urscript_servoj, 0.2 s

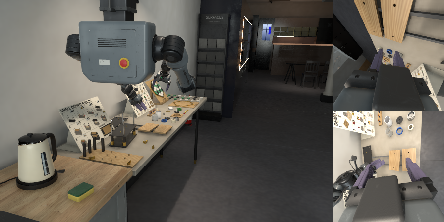R joints 49 7 -26 72 -68 -57 100, 675 -27 344, 50 32 -80, 4 -94 -35, 94. L joints 68 19 -97 45 -32 11 -78, 699 118 157, 37 -47 -80, 34 87 -35, 33. Torso joints 685. Base. Camera -1212 -510 690, 94 22 -26, 23 -97 2
servoj([0.8497, 0.1142, -0.4565, 1.2642, -1.1837, -0.9986, 1.7376]) # right
rq_move(0) # right
servoj([1.1833, 0.3382, -1.6931, 0.7801, -0.5543, 0.1933, -1.3589]) # left
rq_move(165) # left
set_torso([0.685])
set_base([0.000, 0.000, 0.0000])

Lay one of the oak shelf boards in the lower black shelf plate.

servoj([0.8532, 0.1112, -0.4505, 1.2666, -1.1969, -1.0039, 1.7467]) # right
servoj([1.1868, 0.3502, -1.6819, 0.8018, -0.5639, 0.1813, -1.3605]) # left
set_torso([0.661])
set_base([0.000, 0.000, -0.0001])
